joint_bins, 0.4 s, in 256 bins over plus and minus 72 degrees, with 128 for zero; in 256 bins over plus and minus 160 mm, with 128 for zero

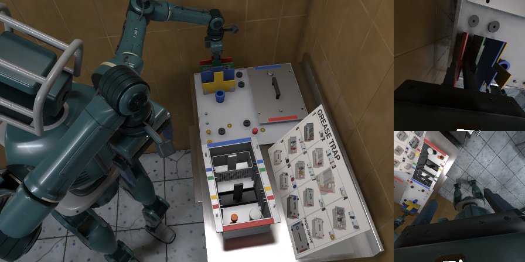R joints 133 3 -79 68 -52 115 -103, 351 29 562, 0 0 -100, 0 -100 0, 110. L joints 76 125 -106 79 102 -65 -11, 45 723 124, -2 2 -100, 63 -78 -3, 19. Torso joints 494. Base. Camera 657 -166 1144, -37 42 -83, 82 57 -7

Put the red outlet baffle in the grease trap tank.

128 128 128 128 128 128 128 255 128 128 128 128 128 128 128 0 128 128 128 128
